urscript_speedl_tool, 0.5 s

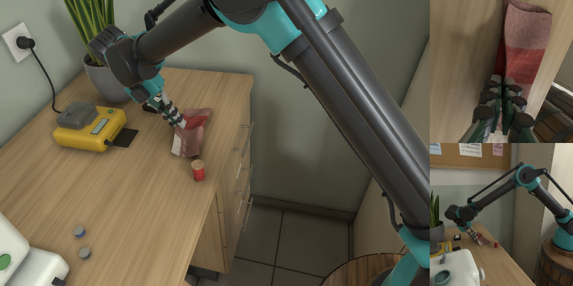R -140 552 665, 49 87 -8, 85 -50 -14, 2. Camera 1343, -5 69 72, 100 7 0

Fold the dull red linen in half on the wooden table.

speedl(in_tool([-0.001, -0.004, -0.001, 0.00, 0.00, 0.00]), a=5)
rq_move(255)
